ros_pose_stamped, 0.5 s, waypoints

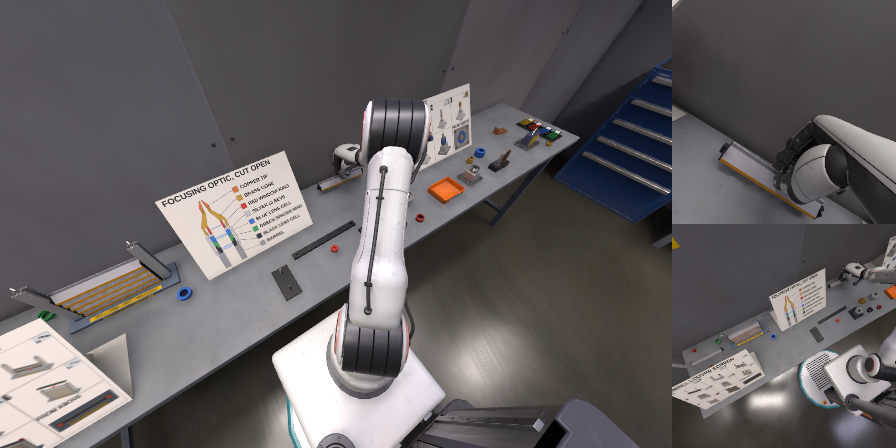R 681 -369 70, 24 -3 -97, 97 -8 24, 0, tips 21 58 176, 33 75 178, 9 76 177, -15 61 79, -32 60 72. Base. Head -34 52. Camera 4 113 778, 51 -34 -79, -56 -83 0
pose: {position: {x: 0.6808, y: -0.3688, z: 0.0699}, orientation: {x: 0.730, y: 0.673, z: 0.079, w: 0.092}}
gripper: {position: 0.0000}
thumb: {thumb_x: 0.0209, thumb_y: 0.0576, thumb_z: 0.1760}
index: {index_x: 0.0332, index_y: 0.0752, index_z: 0.1783}
middle: {middle_x: 0.0087, middle_y: 0.0764, middle_z: 0.1774}
ring: {ring_x: -0.0148, ring_y: 0.0609, ring_z: 0.0794}
little: {little_x: -0.0316, little_y: 0.0600, little_z: 0.0721}
base: {forward: 0.0000, left: 0.0000, turn_left: 0.000}
head: {pan: -0.592, tilt: 0.907}

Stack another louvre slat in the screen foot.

pose: {position: {x: 0.5890, y: -0.2711, z: 0.1651}, orientation: {x: 0.743, y: 0.667, z: 0.038, w: 0.048}}
thumb: {thumb_x: 0.0232, thumb_y: 0.0756, thumb_z: 0.1689}
index: {index_x: 0.0309, index_y: 0.0648, index_z: 0.1744}
middle: {middle_x: 0.0080, middle_y: 0.0676, middle_z: 0.1733}
ring: {ring_x: -0.0151, ring_y: 0.0614, ring_z: 0.0792}
little: {little_x: -0.0310, little_y: 0.0599, little_z: 0.0720}
